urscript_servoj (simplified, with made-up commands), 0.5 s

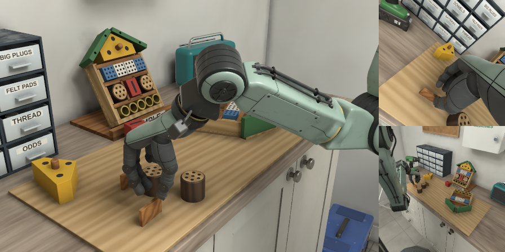R joints -59 5 112 -28 -92 44, 401 376 73, 0 0 -100, 99 14 0, 23, tips 19 35 149, 31 77 150, 8 77 150, -13 48 80. Torso joints 776. Base. Camera -58 805 469, 60 -69 -40, -76 -65 0
servoj([-1.0352, 0.0936, 1.9564, -0.4919, -1.6075, 0.7677])
rq_move(205)
set_thumb([0.019, 0.035, 0.149])
set_index([0.031, 0.077, 0.150])
set_middle([0.008, 0.077, 0.150])
set_ring([-0.013, 0.048, 0.080])
set_torso([0.776])
set_base([0.000, 0.000, 0.0000])

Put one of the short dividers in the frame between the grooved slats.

servoj([-1.0452, 0.0905, 1.8942, -0.4956, -1.5543, 0.8060])
set_index([0.030, 0.077, 0.150])
set_middle([0.008, 0.078, 0.150])
